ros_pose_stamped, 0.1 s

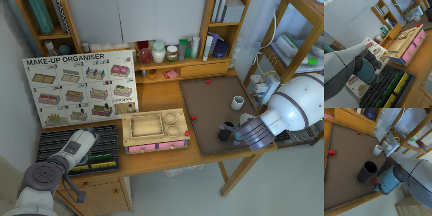R 525 -59 801, 2 -1 -100, 63 -78 2, 14, tips 22 34 153, 23 82 155, 9 55 93. L 647 506 892, 40 -13 -91, -66 65 -38, 20, tips 21 -38 153, 29 -78 155, 5 -78 154. Base. Camera 223 442 1605, 55 -26 -79, -39 -92 4
right_pose: {position: {x: 0.5255, y: -0.0592, z: 0.8014}, orientation: {x: 0.942, y: 0.335, z: 0.005, w: 0.009}}
right_gripper: {position: 0.0144}
right_thumb: {thumb_x: 0.0216, thumb_y: 0.0337, thumb_z: 0.1526}
right_index: {index_x: 0.0229, index_y: 0.0822, index_z: 0.1545}
right_middle: {middle_x: 0.0088, middle_y: 0.0547, middle_z: 0.0927}
left_pose: {position: {x: 0.6471, y: 0.5061, z: 0.8919}, orientation: {x: -0.396, y: 0.893, z: -0.141, w: 0.159}}
left_gripper: {position: 0.0201}
left_thumb: {thumb_x: 0.0211, thumb_y: -0.0376, thumb_z: 0.1531}
left_index: {index_x: 0.0293, index_y: -0.0779, index_z: 0.1548}
left_middle: {middle_x: 0.0054, middle_y: -0.0782, middle_z: 0.1542}
base: {forward: 0.0000, left: 0.0000, turn_left: 0.000}

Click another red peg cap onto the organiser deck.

right_pose: {position: {x: 0.5275, y: -0.0617, z: 0.7964}, orientation: {x: 0.942, y: 0.335, z: 0.005, w: 0.009}}
right_thumb: {thumb_x: 0.0210, thumb_y: 0.0344, thumb_z: 0.1526}
right_index: {index_x: 0.0229, index_y: 0.0817, index_z: 0.1545}
right_middle: {middle_x: 0.0088, middle_y: 0.0544, middle_z: 0.0925}
left_pose: {position: {x: 0.6471, y: 0.5064, z: 0.8914}, orientation: {x: -0.396, y: 0.893, z: -0.142, w: 0.159}}
left_gripper: {position: 0.0203}
left_thumb: {thumb_x: 0.0211, thumb_y: -0.0370, thumb_z: 0.1531}
left_index: {index_x: 0.0293, index_y: -0.0788, index_z: 0.1548}
base: {forward: 0.0000, left: 0.0001, turn_left: 0.000}
